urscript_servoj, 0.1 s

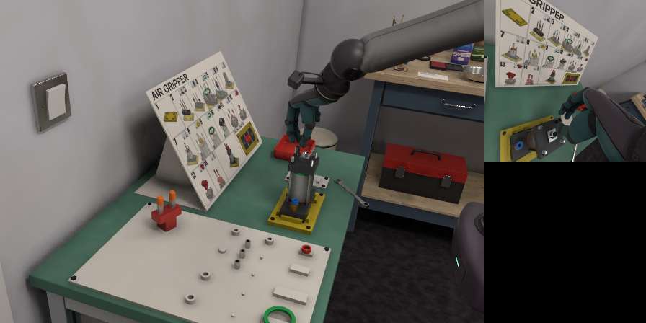R joints -32 10 -34 109 -30 39 64, 512 -60 169, -1 1 -100, 72 -70 -1, 13, tips 15 32 124, 24 61 126, 6 61 125, -10 40 66, -21 39 60. Torso joints 634. Base. Camera 344 881 588, 27 -85 -46, -94 -33 6
servoj([-0.5586, 0.1748, -0.5973, 1.9044, -0.5287, 0.6844, 1.1094])
rq_move(219)
set_thumb([0.015, 0.032, 0.124])
set_index([0.024, 0.061, 0.126])
set_middle([0.006, 0.061, 0.125])
set_ring([-0.010, 0.040, 0.066])
set_little([-0.021, 0.039, 0.060])
set_torso([0.634])
set_base([0.000, 0.000, 0.0000])

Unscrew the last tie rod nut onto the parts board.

servoj([-0.6705, 0.3605, -0.6906, 1.7217, -0.4715, 1.0599, 1.6045])
set_ring([-0.010, 0.041, 0.065])
